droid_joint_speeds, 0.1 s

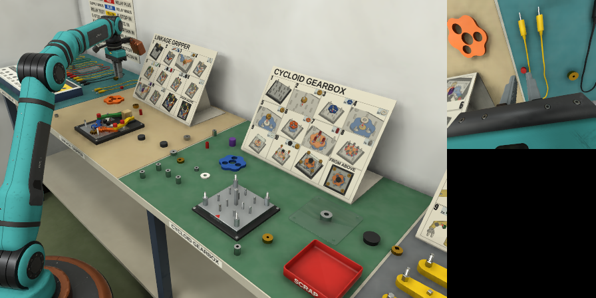R joints -18 32 59 0 89 37, 926 277 924, 0 -1 -100, 32 95 -1, 20. Base. Camera -370 -927 1498, 77 39 -50, 45 -89 0

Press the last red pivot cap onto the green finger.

[0.00, 0.02, 0.03, 0.00, -0.04, 0.00, 0.82, 0.000, 0.000, 0.00]
